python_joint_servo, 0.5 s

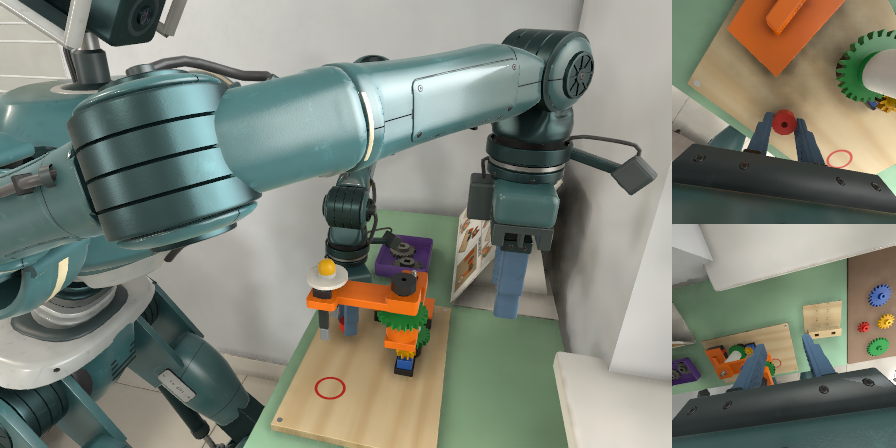R joints 113 18 -102 68 -68 94 -131, 540 -92 991, 0 0 -100, -1 -100 0, 50. L joints 103 34 -124 127 83 -63 121, 329 124 758, 0 0 -100, 50 -87 0, 31. Torso joints 281. Base. Camera 483 -530 1253, -23 88 -42, 97 25 0
right.servo_j([1.976, 0.309, -1.783, 1.189, -1.186, 1.636, -2.283])
right.gripper.move(0.050)
left.servo_j([1.806, 0.595, -2.160, 2.208, 1.451, -1.092, 2.109])
left.gripper.move(0.031)
torso.move(0.281)
base.move(0.000, 0.000, 0.000)

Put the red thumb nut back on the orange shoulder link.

right.servo_j([1.975, 0.310, -1.784, 1.190, -1.186, 1.634, -2.283])
left.servo_j([2.026, 0.649, -1.989, 2.157, 1.806, -1.276, 1.978])
left.gripper.move(0.022)
torso.move(0.282)
